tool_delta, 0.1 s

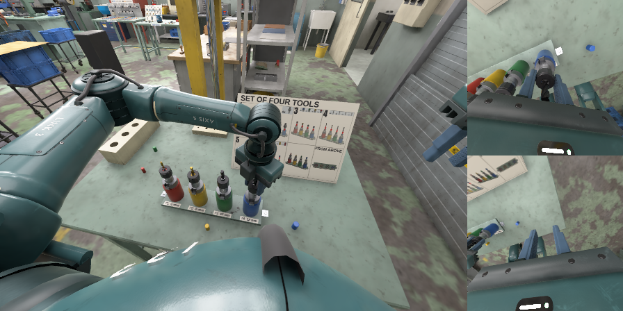R 391 218 209, 0 100 0, 95 -1 -32, 31. L 57 388 258, 0 100 0, 68 0 -73, 34. Base. Head 12 46. Camera 1322, 0 72 70, 100 0 0

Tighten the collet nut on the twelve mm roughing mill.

R500500500 L500500500500500548492 B500500500 E500500
